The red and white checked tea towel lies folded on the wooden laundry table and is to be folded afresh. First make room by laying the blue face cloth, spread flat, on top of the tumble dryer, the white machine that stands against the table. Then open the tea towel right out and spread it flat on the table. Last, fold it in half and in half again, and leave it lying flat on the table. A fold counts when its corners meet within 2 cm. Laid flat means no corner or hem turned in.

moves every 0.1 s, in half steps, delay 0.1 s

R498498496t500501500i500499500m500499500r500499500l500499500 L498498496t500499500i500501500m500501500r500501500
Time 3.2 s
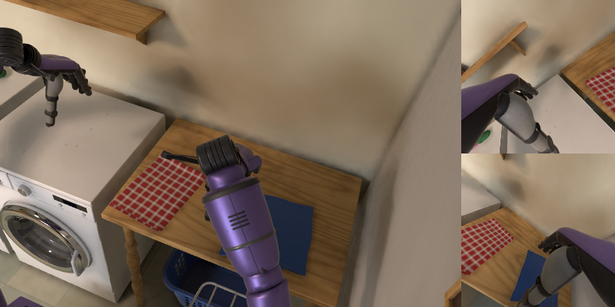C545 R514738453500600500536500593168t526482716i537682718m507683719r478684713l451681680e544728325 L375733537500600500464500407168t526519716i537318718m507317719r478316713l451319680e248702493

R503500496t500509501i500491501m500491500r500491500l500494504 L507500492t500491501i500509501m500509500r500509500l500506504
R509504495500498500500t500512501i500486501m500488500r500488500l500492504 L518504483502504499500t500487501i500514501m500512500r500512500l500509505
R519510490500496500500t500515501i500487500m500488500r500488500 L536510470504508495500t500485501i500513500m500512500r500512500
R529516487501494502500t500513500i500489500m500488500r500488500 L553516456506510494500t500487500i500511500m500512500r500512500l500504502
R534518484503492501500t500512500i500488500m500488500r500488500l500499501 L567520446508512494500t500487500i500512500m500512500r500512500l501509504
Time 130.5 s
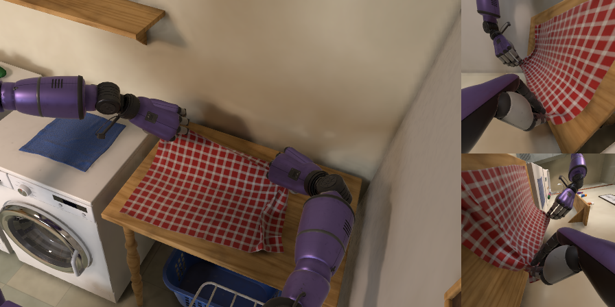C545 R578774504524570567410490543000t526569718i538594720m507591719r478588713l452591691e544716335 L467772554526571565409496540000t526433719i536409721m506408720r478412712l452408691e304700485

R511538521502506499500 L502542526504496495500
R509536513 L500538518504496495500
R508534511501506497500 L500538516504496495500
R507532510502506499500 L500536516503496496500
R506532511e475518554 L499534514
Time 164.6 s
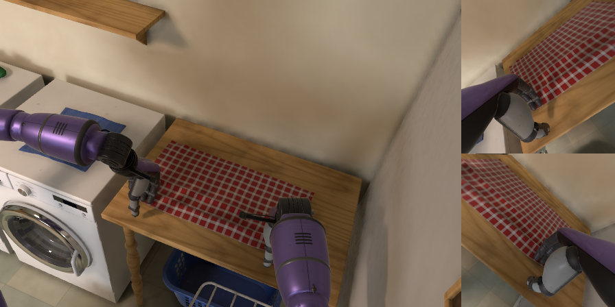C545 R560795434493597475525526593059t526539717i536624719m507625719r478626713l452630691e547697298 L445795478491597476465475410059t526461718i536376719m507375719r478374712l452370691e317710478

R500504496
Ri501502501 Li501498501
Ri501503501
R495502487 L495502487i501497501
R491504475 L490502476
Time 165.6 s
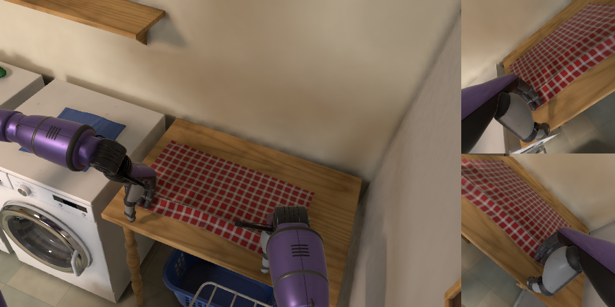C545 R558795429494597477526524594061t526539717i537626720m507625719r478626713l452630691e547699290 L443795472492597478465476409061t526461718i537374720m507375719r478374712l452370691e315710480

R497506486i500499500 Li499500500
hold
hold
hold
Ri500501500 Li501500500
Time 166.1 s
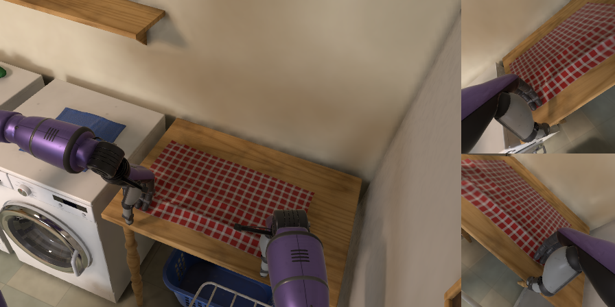C545 R557795426494597477525524594060t526539717i537625720m507625719r478626713l452630691e546700287 L442795469492597477465476410060t526461718i536375720m507375719r478374712l452370691e315710480

hold
L498504496
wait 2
R493504479 L492504481e504506498
R488504465 L487504466
R486504457 L483502459i500498501
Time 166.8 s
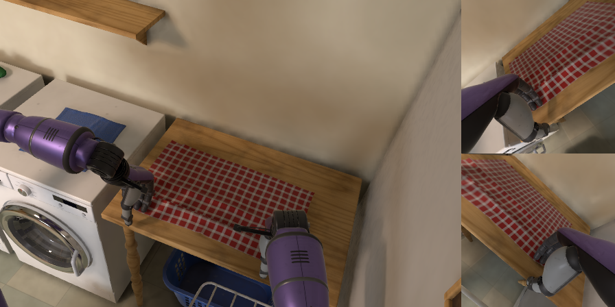C545 R556795423494597476525525594060t526539717i537625719m507625719r478626713l452630691e546700286 L441795467492597477465475410059t526461718i537376719m507375719r478374712l452370691e315709480

R486504457 L484502461
R487504459 L485504463
R487504459 L484504461
R486504460 L484504461
R487504464 L485504463e505506497
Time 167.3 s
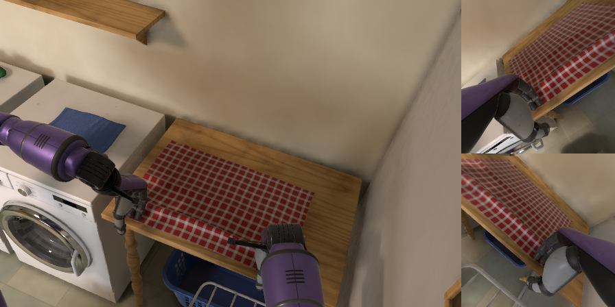C545 R553795413494597477526524594060t526539717i537625719m507625719r478626713l452630691e544703276 L437795458493597478465477409060t526461718i537375720m507375719r478374712l452370691e314710480

R491504475 L490504476496500505500i499500500e505506497
Ri500502500
Li500500499
hold
R500502496 Li500498500
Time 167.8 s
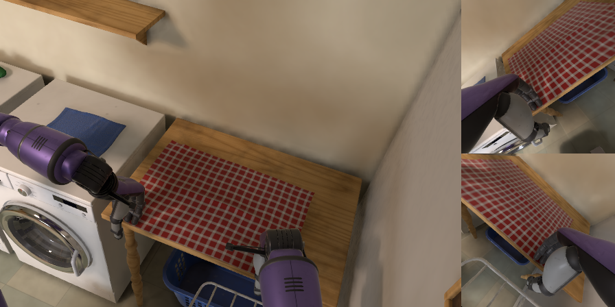C545 R551795410494597476525524594060t526539717i537624719m507625719r478626713l452630691e543705271 L435795454492597477465475410059t526461718i537376719m507375719r478374712l452370691e314709480

hold
Ri500502501
R500494496 L498494496
R500482496 L498482496
R500464500 L500462500
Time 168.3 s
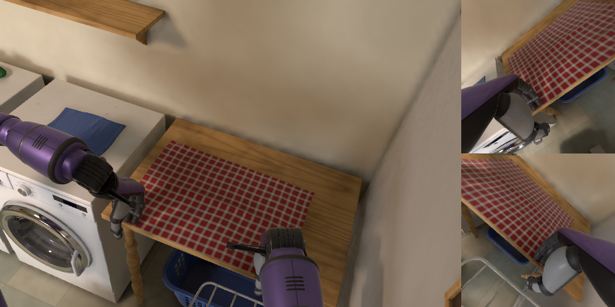C545 R552794409493597476525525593061t526539717i537627720m507625719r478626713l452630691e543705272 L435794454491597476465475410060t526461718i536374719m507375719r478374712l452370691e314709480

R503446505i500499500 L498446505500500500500i500501500
R514446518502500499500 L499448523504502498500
R529456534505500497500i500498499 L499458546505504497500
R543470552508502498500e511470564 L502470572508504498500e474484511
R554478564512502496500 L500478589511504494500e469488514
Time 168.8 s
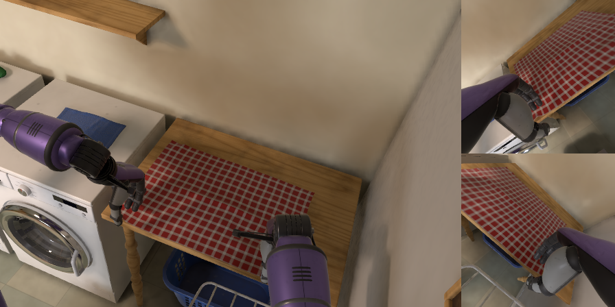C545 R556783416494598479526522594060t526539717i537625719m507625719r478626713l452630691e544703274 L435782462492598480463478410060t526461718i536375719m507375719r478374712l452370691e312703481

R560476570515502494500 L500480593512504493500e469500514
R559480568515502494500 L499480596512504493500e471504513
R562480569516504492500 L501480595514504492500e466500513
R562482569518504491500 L499482596513504491500e466502513
R555482566518504491500 L499482591513504491500e470504511
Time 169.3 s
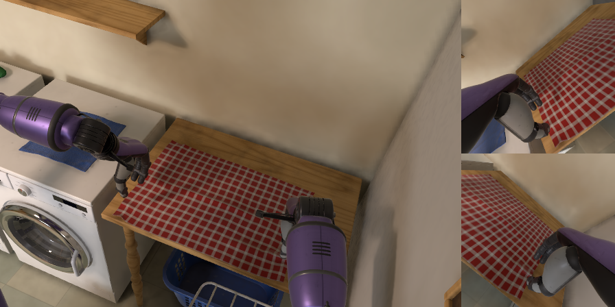C545 R573778436496599488527512595060t526539717i537625719m507625719r478626713l452630691e546697288 L436777489495599491457489410060t526461718i536375719m507375719r478374712l452370691e304698485

R553482560518504491500 L498484585514504492500
R543486547516504492500 L499488566512502493500
R529490530512504493500 L498490544509500495500
R515492515 L500494521
hold
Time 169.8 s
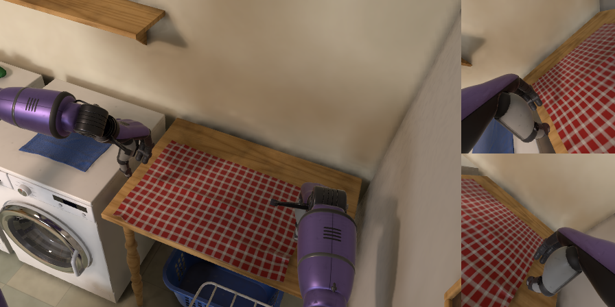C545 R585774451498600498529503596060t526539717i537625719m507625719r478626713l452630691e547695299 L436774508499600498454498411060t526461718i536375719m507375719r478374712l452370691e297697487

hold
L498500496504500498500
hold
L499498498
hold
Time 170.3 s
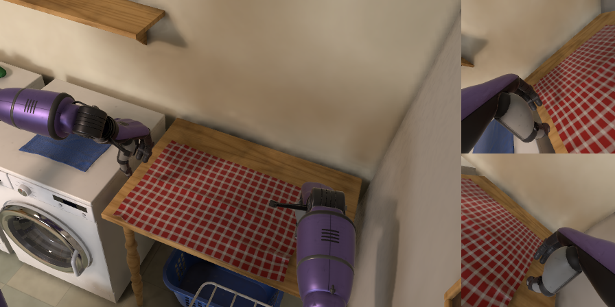C545 R585774451500600500530500595060t526539717i537625719m507625719r478626713l452630691e547695298 L436774509500600500454500411060t526461718i536375719m507375719r478374712l452370691e297698487

hold
L501498497
hold
hold
R491502487498498501500 L496500484498498501500
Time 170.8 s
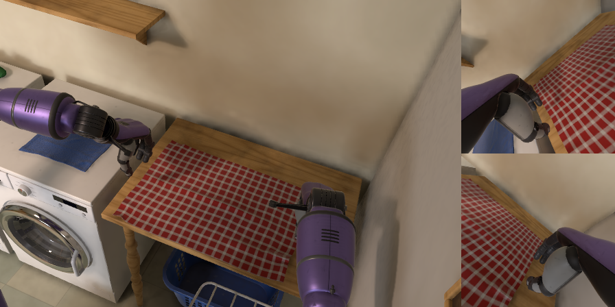C545 R585774451500600500530500595060t526539717i537625719m507625719r478626713l452630691e547695298 L437774509500600500454500411060t526461718i536375719m507375719r478374712l452370691e297698487

R482506471496498500500 L492504468494498501500
R471510450492500502500 L486510444490496503500e510512497
R463514434487498505500 L481514426488494507500
R454516422483496507500 L481518413487494509500
R452520419481498508500 L481522408485494510500
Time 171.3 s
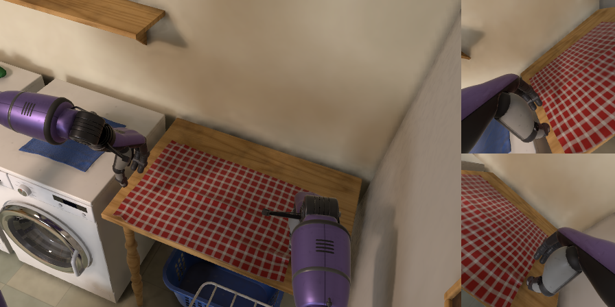C545 R578777439499600493528507596060t526539717i537625719m507625719r478626713l452630691e547697291 L433777495498600492458492410060t526461718i536375719m507375719r478374712l452370691e297698487

R452520419481498508500 L480522407482496509500e521522493
R452520419480496509500 L481520408482496509500
R456524426481496508500 L481524417485496510500
R464532437484498508500 L485532429487498509500
R476540454488498507500 L486540448490498507500
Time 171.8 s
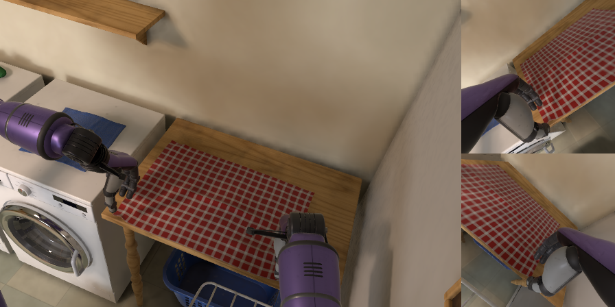C545 R565784417496598480527520594060t526539717i537625719m507625719r478626713l452630691e545702277 L428784470493598480464479409060t526461718i536375719m507375719r478374712l452370691e301702486

R486544469491498505500 L489544467e505532497
R491540480 L494540480e504528498
R496532488497500504500 L496532488496502502500e502528499
R498520492 L496522493
R497510495 L497510495
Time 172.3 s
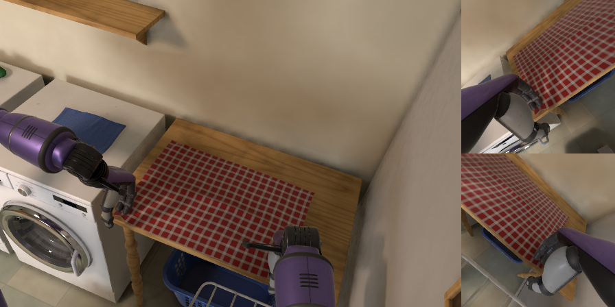C545 R562795410494597475525526593060t526539717i537625719m507625719r478626713l452630691e544704274 L426794464491597476465474410060t526461718i536375719m507375719r478374712l452370691e303709485

R497502490i500501501 L495502491
R497502486 L492502486
R498502483 L491502487
R497504481 L491502487i501499501
L493502490
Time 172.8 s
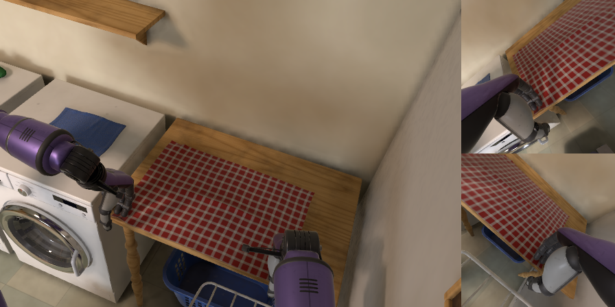C545 R562795408494597476525525593060t526539717i537624719m507625719r478626713l452630691e543705272 L425795462491597476465475410060t526461718i536376719m507375719r478374712l452370691e302710485

hold
Ri500502500 Li500499500
hold
hold
R500494496 L498492496
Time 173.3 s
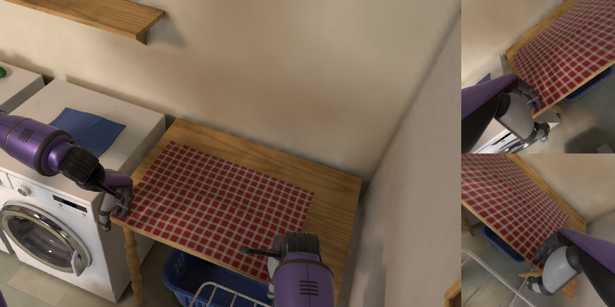C545 R562795407494597476525525593060t526539717i537624719m507625719r478626713l452630691e543705271 L424795461491597477465475410060t526461718i537375719m507375719r478374712l452370691e302710485

R500482496 L499482498
R500464500 L501464502
R503450510502500499500i500499500 L502452508502500499500
R511452526504502498500e513474550 L508452528505500497500e498476501
R521462543505504497500 L515462546506500499500
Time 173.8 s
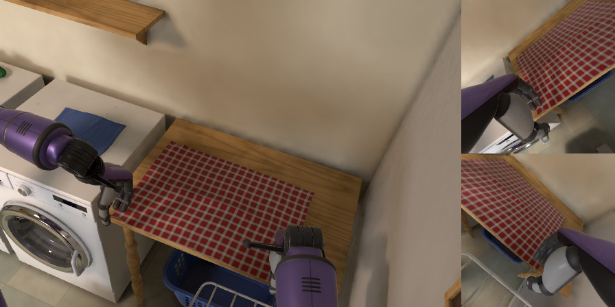C545 R562787409494597477526524594060t526539717i537626719m507625719r478626713l452630691e543705271 L424787463492597477465476410060t526461718i537375720m507375719r478374712l452370691e302706486

R528470562509504495500 L524474567510500497500i500501500
R533480571512506496500 L528482578511502494500
R534484577513506495500 L528484583512502493500e500498500
R534484577514506492500 L527482585514500492500e500498500
R533484575516508492500e508478570 L529482584516500492500e502502499
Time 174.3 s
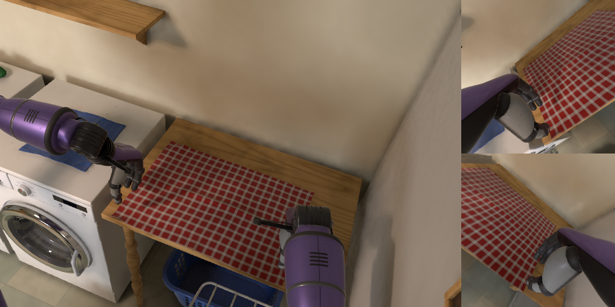C545 R571781428495599485531516594060t526539717i537625719m507625719r478626713l452630691e546699283 L432781484493599486463484409060t526461718i537375720m507375719r478374712l452370691e302701485

R535482574519508492500e506480567 L528484583518500491500e502506499
R534482573518506491500 L525484577518500491500e504504498
R529486564516506492500 L522486567516498492500
R519488549514506492500 L518488551511498492500
R512492527511504494500 L510494531508500494500
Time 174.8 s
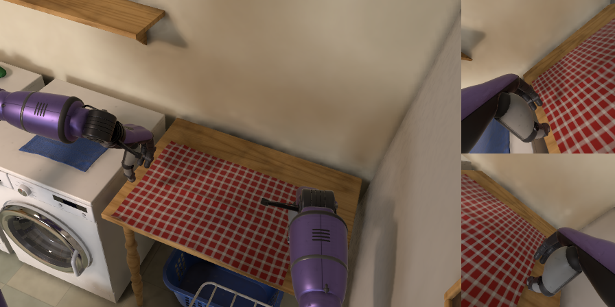C545 R581777449498600496537505593060t526539717i537625719m507625719r478626713l452630691e547694297 L439777506497600497462496408060t526461718i537375720m507375719r478374712l452370691e304698484

R506496511 L505496513
R501496502
hold
L498500496504500498500
hold
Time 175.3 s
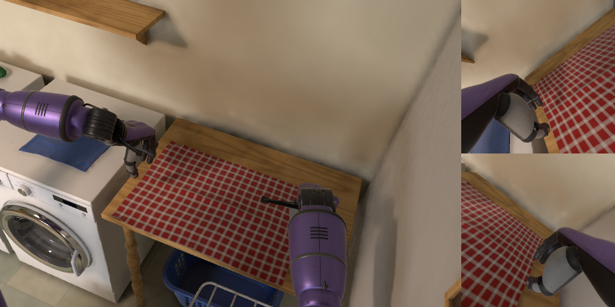C545 R582777452500600499538501593060t526539717i537625719m507625719r478626713l452630691e547694299 L441777510500600499462499408060t526461718i537375720m507375719r478374712l452370691e304698485

R499500498502500499500
hold
hold
R500506504 L502506504
R503516514 L507518512500498500500
